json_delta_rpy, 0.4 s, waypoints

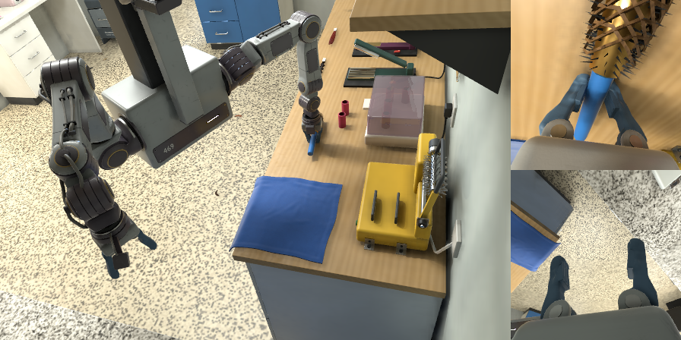R 376 -346 427, 0 0 -100, 0 -100 0, 72. L 88 463 22, 0 0 -100, 83 56 0, 14. Base. Camera 949 -380 1044, -62 39 -68, 66 73 -18

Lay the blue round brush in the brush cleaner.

{"right": {"position": {"x": 0.0, "y": 0.1, "z": 0.0}}, "left": {"position": {"x": 40.2, "y": 31.9, "z": 140.9}, "rotation": {"roll": -0.3, "pitch": 0.0, "yaw": -23.9}, "grip": 0.00}, "base": {"forward": -0.1, "left": 0.2, "turn_left": 0.0}}
